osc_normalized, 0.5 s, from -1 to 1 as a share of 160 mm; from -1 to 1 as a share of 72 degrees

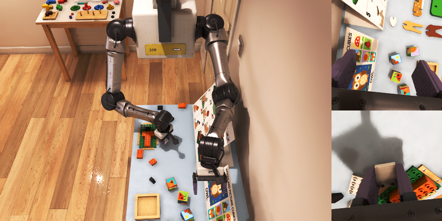R 395 -16 48, 0 0 -100, 74 -67 0, 30. L 794 162 307, 57 0 -82, 0 -100 0, 94. Base. Camera 1211 20 1285, -64 -2 -77, 0 100 -2

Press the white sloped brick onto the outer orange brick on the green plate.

[0.061, -0.480, 0.039, 0.003, -0.002, -0.555, 1.00, 0.000, 0.000, 0.000, 0.000, 0.000, 0.000, -1.00, 0.000, 0.000, 0.000]
